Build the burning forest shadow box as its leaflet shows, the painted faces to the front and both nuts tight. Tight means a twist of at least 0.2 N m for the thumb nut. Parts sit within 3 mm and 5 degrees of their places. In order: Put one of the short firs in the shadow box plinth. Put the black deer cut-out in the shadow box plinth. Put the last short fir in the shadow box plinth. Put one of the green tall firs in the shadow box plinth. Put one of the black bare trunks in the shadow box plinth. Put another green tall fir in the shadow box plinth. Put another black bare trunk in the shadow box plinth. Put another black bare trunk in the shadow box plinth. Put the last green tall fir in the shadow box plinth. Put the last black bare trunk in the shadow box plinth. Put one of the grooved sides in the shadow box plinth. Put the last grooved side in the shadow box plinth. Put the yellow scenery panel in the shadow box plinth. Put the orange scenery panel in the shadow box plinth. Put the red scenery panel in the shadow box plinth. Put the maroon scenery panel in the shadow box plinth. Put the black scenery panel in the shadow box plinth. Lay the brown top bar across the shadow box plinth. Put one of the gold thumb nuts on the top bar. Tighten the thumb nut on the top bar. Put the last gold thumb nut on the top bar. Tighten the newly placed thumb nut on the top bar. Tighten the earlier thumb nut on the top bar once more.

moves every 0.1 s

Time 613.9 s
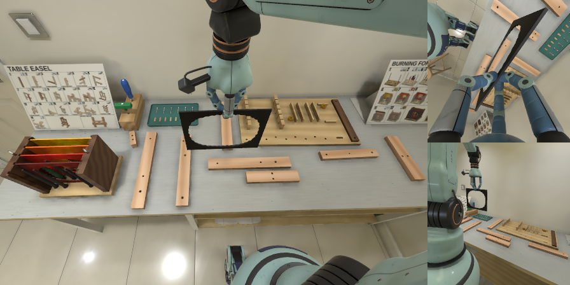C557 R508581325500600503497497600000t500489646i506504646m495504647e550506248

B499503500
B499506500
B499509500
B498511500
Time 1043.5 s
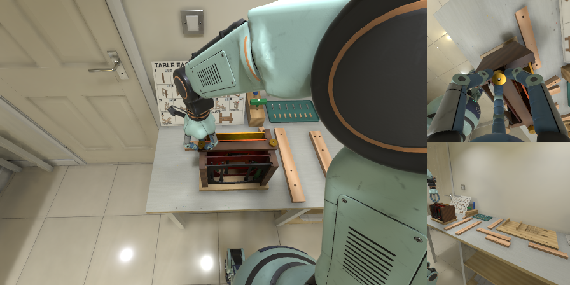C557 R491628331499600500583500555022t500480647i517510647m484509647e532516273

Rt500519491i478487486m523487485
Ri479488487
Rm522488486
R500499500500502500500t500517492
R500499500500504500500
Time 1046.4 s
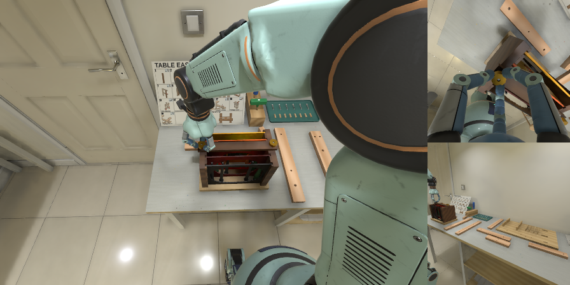C557 R491628331499600500598501520019t500483646i517506646m486511646e533516273

R500500500500500500500
Ri473502488m515476486
hold
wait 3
Rt501516492i474503488m515475485
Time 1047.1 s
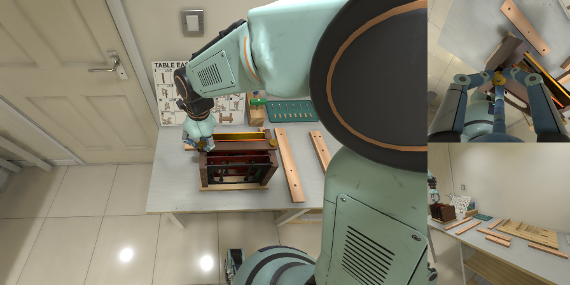C557 R491628332499600500598501520019t500483646i516506646m485511647e532516273

hold
hold
hold
hold
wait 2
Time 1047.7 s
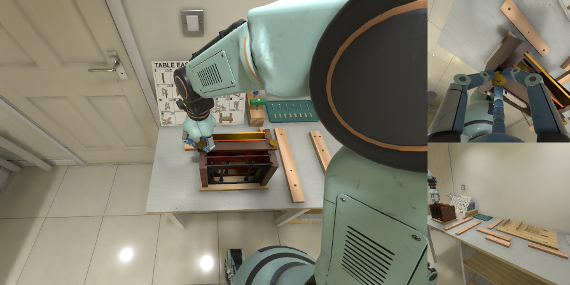C557 R491628332499600500598501520019t500483646i516507646m483509647e532516273

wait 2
Rt500510495i485498493m513489492
Rt500502499i497500499m502497499
Rt500498500i501501500m499501500
Rt500496500i503503500m496501500
Rt500492500i506506500m492503500
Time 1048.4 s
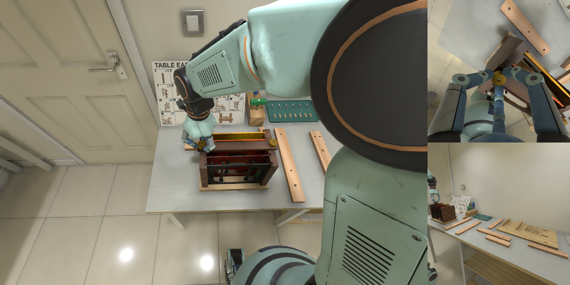C557 R491628332499600500598501520024t500480646i519507646m482511647e532516273

R500500500500500500500t500490500i508508500m491504500
Rt500493500i506506500m494503499
R500500500i503503500m498502499
R500498500i500501500
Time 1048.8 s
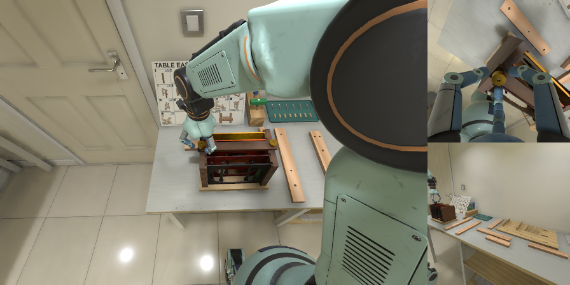C557 R491628332499600500598501520041t500471646i525514646m475514646e532516273

R500493500
R501487500
R502481500m500500501
R507479500500499500500
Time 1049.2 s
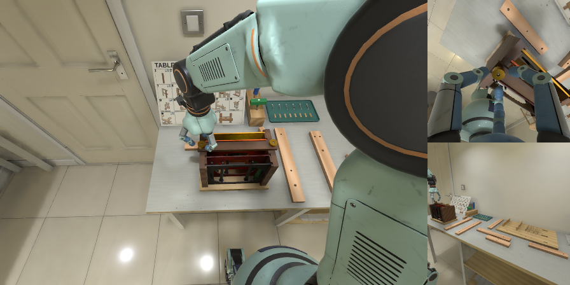C557 R491623331499600500598501520042t500471646i525514646m475515646e534514271

R517483501500495500500
R527489502500492500500
R535495501500490500500
R539499499500489499500
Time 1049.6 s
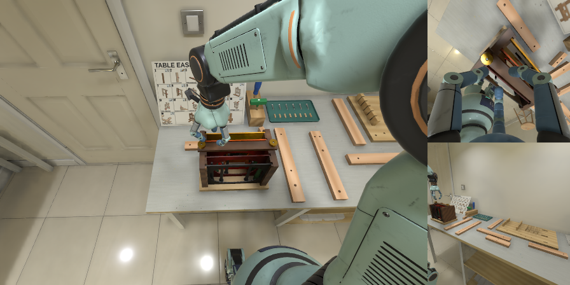C557 R500618332499600500596501528042t500471646i525514646m475515647e540511266

R539500500500489499500
R537500502500489499500
R538501502500489499500
R538500501500489499500
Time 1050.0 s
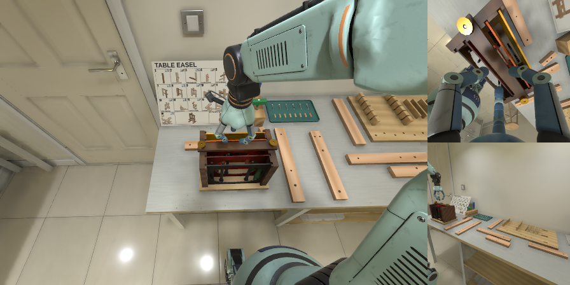C557 R517618332499600500590501544042t500471646i525514646m475515647e546509263

R538499500500489499500
R538499500500489499500
R538500501500489499500
R538500501500489499500
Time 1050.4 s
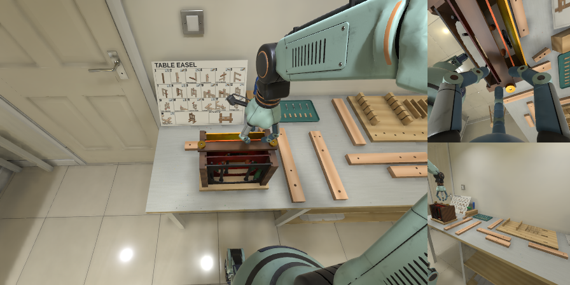C557 R535618332499600500580500560042t500471646i525514646m475515647e550508260

R538501500500489499500
R533504500500491499500
R525509501500493499500
R514512502500496499500
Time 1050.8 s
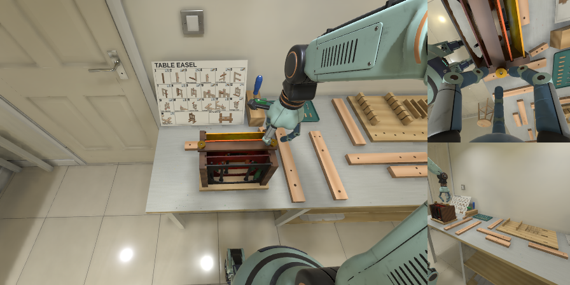C557 R548619332499600500572500569042t500471646i525514646m475515647e552508260

R505513501
R501510500
R500505499500500500500
R500501500
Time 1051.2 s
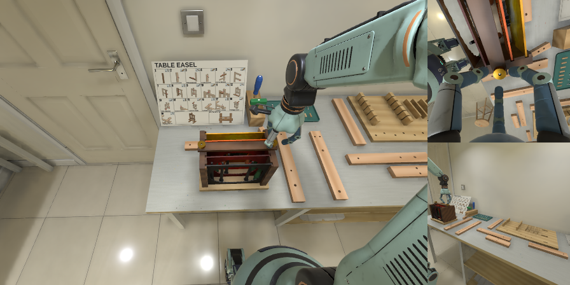C557 R551624332500600500570500571042t500471646i525514646m475515647e553509262

hold
hold
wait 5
R500502501
R501503501
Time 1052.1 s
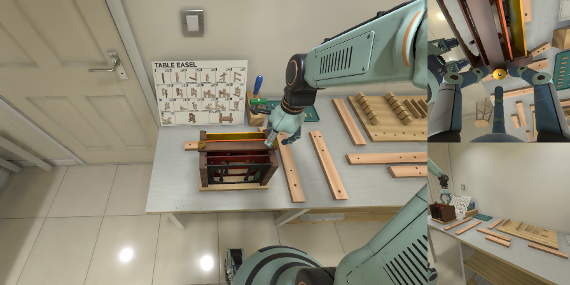C557 R551624332500600500570500571042t500471646i525514646m475515647e553509263

R501505501
R500507501
R500507500
R500505500
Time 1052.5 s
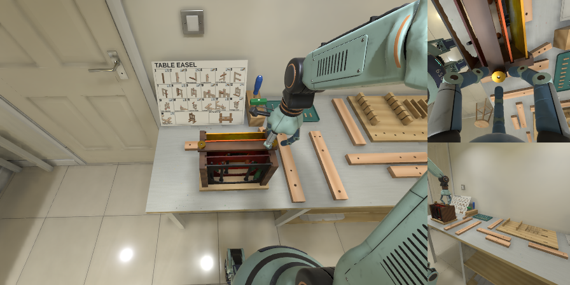C557 R551627333500600500570500571042t500471646i525514646m475515647e553510265

R500504499
R500503499
hold
R501501500
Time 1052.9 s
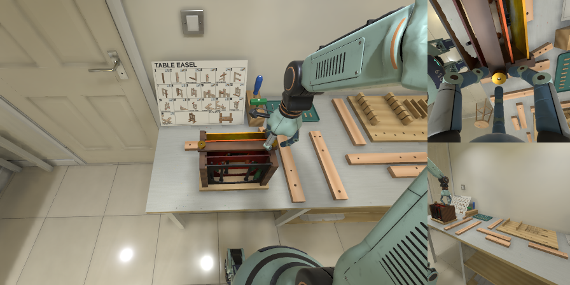C557 R551628333500600500570500571042t500471646i525514646m475515647e553510265

hold
R500500500
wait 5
R500501500t500504501i497498501m505497500
R500501501
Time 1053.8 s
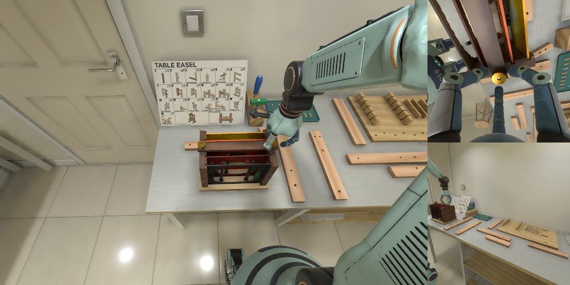C557 R551628333500600500570500571040t500472646i525514646m476514647e553510265

R500501501t500504500i496498500
Rt500506500i495497500m505497500
Rt500506500i495497500m505497500
Rt500505500i495498500m505497500
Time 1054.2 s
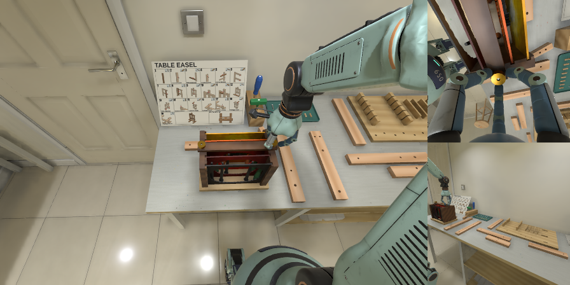C557 R551628333500600500570500571029t500478647i520511647m481511647e553510266

Rt500506500i495497500m505497500
Rt500501500i497499500m505497500
Rt500506497i492496496m508495496
Rt500513493i484491491m515491490
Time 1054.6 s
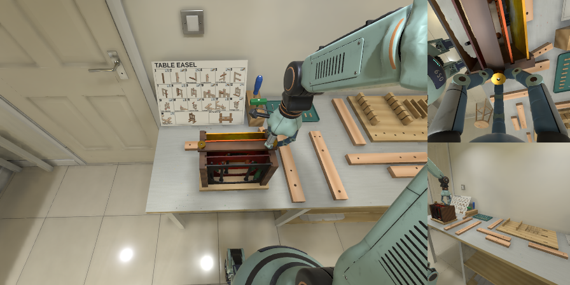C557 R551628333500600500570500571021t500481647i517510647m485509647e553510266

Rt500517492i481489488m519489487
Rt500513494i485491492m515491491
hold
R500499500500502500500i486490492
R500500500500504500500
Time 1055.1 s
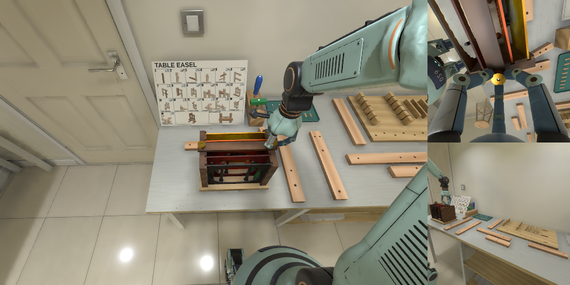C557 R551628333500600500571500570020t500481647i516510646m486509646e553510266

R500500500500505500500
R500499500500505500500
R500499500500505500500
R500499500500505500500
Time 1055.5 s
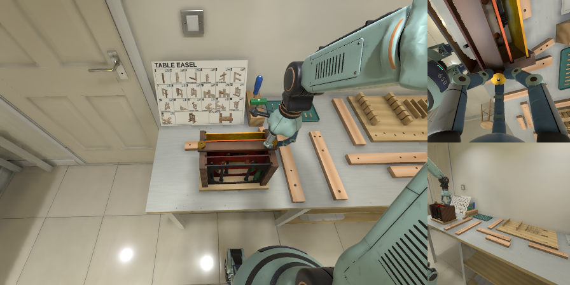C557 R551628333500600500576500565020t500481647i516509646m486510646e553510266

R500499500500505500500t500513494m513489492
R500499500500506500500t500515493i482491490m515487490
R500499500500506500500t500516492i480490488m517486488
R500500500500505500500t500518491i478489487m518485487
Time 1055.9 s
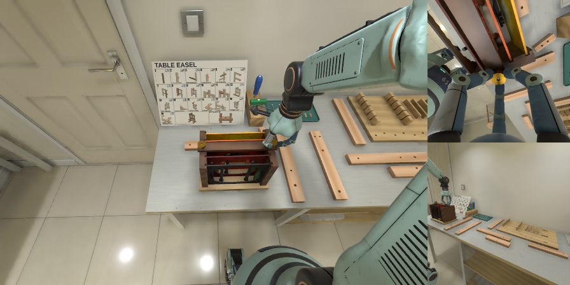C557 R551628333500600500581500558020t500481647i517508646m487510646e553510266

R500500501500505500500i478490487m517484487
R500499501500506500500
R500499501500505500500
hold
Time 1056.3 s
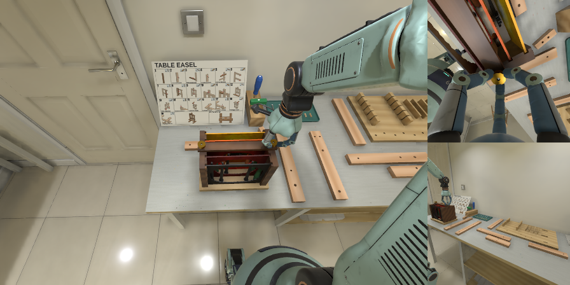C557 R551628333500600500585501553019t500481647i517507646m488510646e553510266

R500499501500502500500i477492487m516482487
hold
R500499500500502499500
R500499500500503499500m515481488
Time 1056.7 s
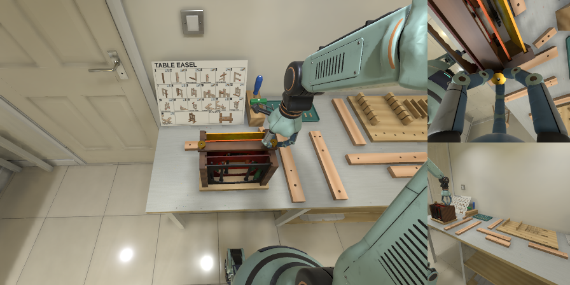C557 R551628333500600500586500551019t500481647i517507646m488510646e553510266

R500499500500503500500
hold
R500500500501502500500i477493488m514480488
R500500500500503500500
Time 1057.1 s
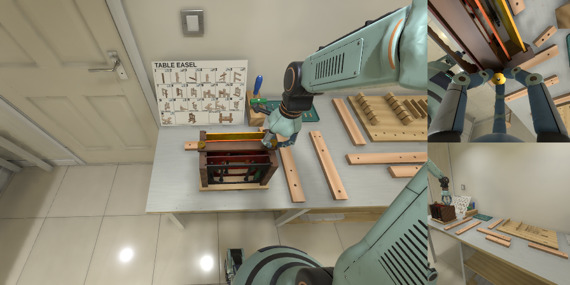C557 R551628333500600500587500549019t500481647i517507646m488510646e553510266

R500499501500503500500
R500500501500503500500i476494487m513479487
R500500500500500500500
hold
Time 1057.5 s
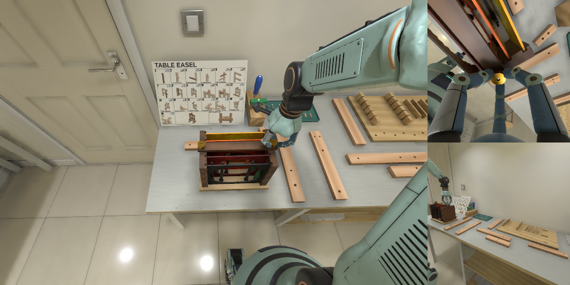C557 R551629333500600500588500547019t500481647i517507646m488510646e553510266

Rt501518491i477494488m513478488
hold
Rt501518491m512477487
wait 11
Rt501511496i487496495m507486494
Rt500501500i499500500m501499500
Rt500498500i502501500m498501500
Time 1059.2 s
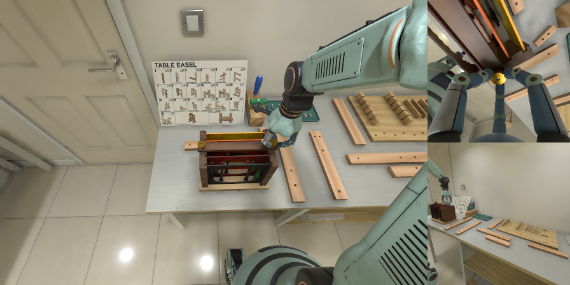C557 R551628333500600500588500548021t500480647i517509647m487511647e553510266

Rt500496500i503502500m496502500
Rt500491499i507505499m489504499
Rt500489499i509506500m486505500
Rt500493499i507505500m490503500
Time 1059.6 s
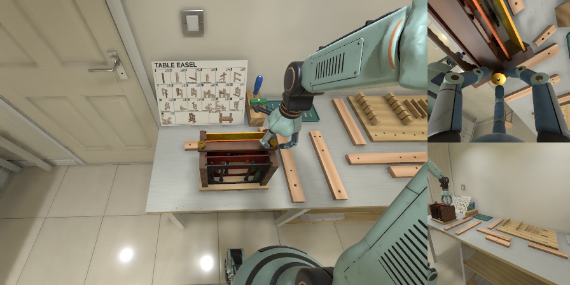C557 R551628333500600500588500547041t500470646i524513646m476515646e553510266

Rt500498500
R500498500
R500493500
R500487500t500498500i501501500m499501500
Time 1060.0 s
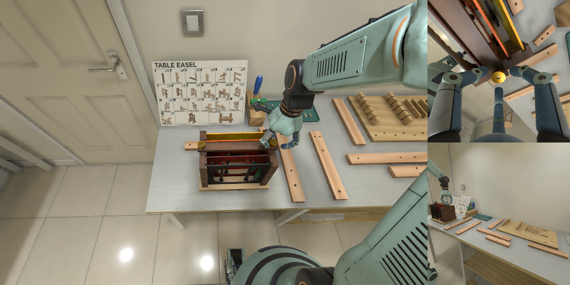C557 R551626333500600500588500547045t500470646i527515646m474516646e553510265

R500479500t500498500
R503474499t500492500i507504500m493504500
R509472497
R517474493t500491500i509505500m491505500
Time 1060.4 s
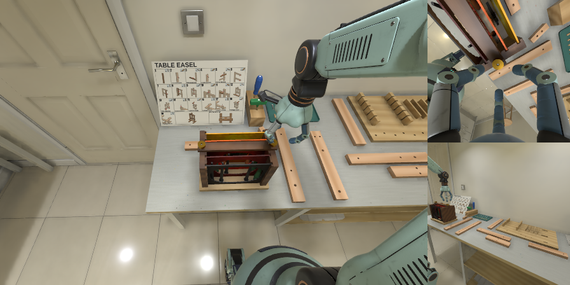C557 R554615332500600500588500547059t500462647i532519646m468519646e553508258

R525477489500499500500t500487500i512507500m488506500
R530480486t500491500i508505500m492504500
R532482485500499500500t500483500i515509500m485509500
R532483486499498499500t500493500i507504500m493504500
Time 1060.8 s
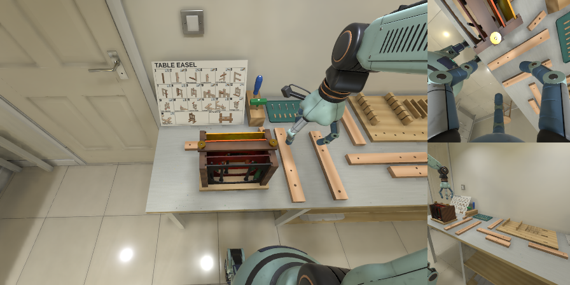C557 R567607326499600500587501549089t500447647i545526647m455526647e554506249

R531483487t500484500i515508500m485509500
R530483489t500493500i507504500m493504500
R526485490500499500500t500482500i515509500m485508500
R521489492t500494500i506503500m494503500
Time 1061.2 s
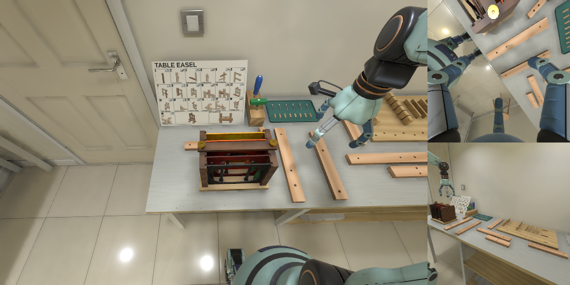C557 R578600321499600500587501550113t500435647i556532647m444532647e554505244

R515492494t500484499i514508499m486508499
R508495497i511506499m489507499
R503498499t500490500
hold
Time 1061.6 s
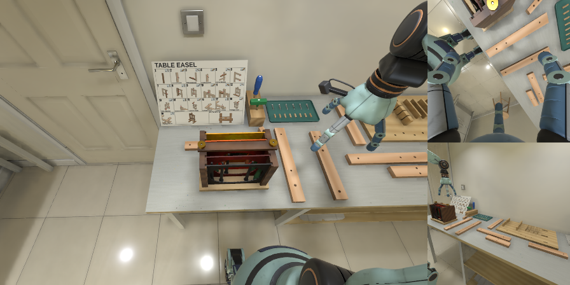C557 R582598319499600500586501550142t500418647i571541646m429541646e553505243

Rt500499500
hold
hold
hold
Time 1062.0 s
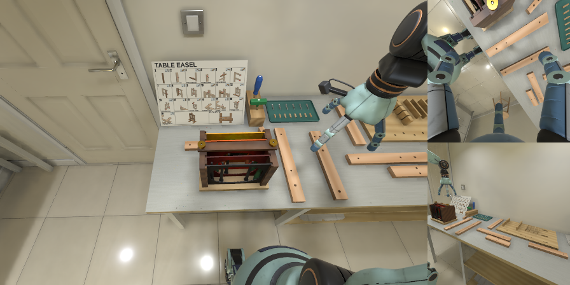C557 R582598319500600500586500550142t500418647i571541646m429541646e553505243

hold
hold
hold
hold
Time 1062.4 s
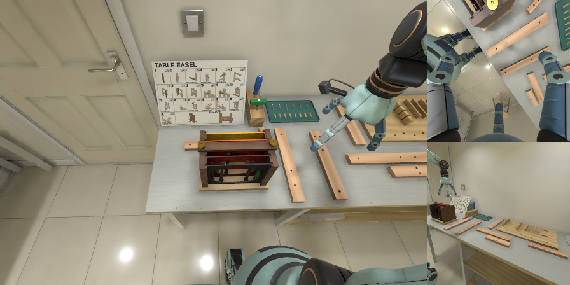C557 R582598319500600500586500550142t500418646i571541646m429541646e553505243

done
